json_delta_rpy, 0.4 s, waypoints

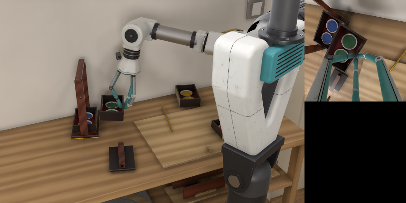R 636 -148 88, 11 14 -98, -64 -75 -18, 0, tips 0 -7 199, 3 5 199, -4 5 198. Base. Camera -393 725 878, 61 -61 -50, -71 -70 -1

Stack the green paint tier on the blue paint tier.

{"arm": {"position": {"x": 28.2, "y": 21.0, "z": -2.0}, "rotation": {"roll": 0.1, "pitch": -0.3, "yaw": 0.5}, "grip": 0.21, "thumb": {"thumb_x": 0.0, "thumb_y": 25.5, "thumb_z": -11.4}, "index": {"index_x": -27.5, "index_y": -19.4, "index_z": -16.8}, "middle": {"middle_x": 27.7, "middle_y": -18.4, "middle_z": -15.7}}}
